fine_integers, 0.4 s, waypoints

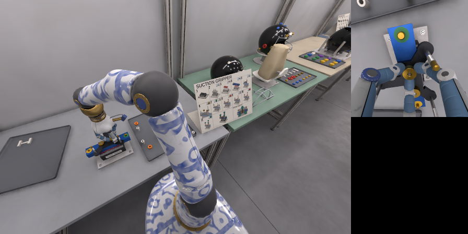R 478 200 120, 0 0 -100, -76 66 0, 18, tips 0 -17 147, 15 8 147, -15 9 147. Base. Head -30 47. Camera 9 111 658, 59 -34 -73, -50 -87 0
47791,19969,11958,13023,-28558,20,1829,0,-1722,14685,1502,836,14706,-1475,851,14731,0,0,0,-5244,8192

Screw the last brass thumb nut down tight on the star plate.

47792,20010,11953,774,-31371,1,0,0,-513,14140,30,-21,13927,15,34,13853,0,0,0,-5241,8194
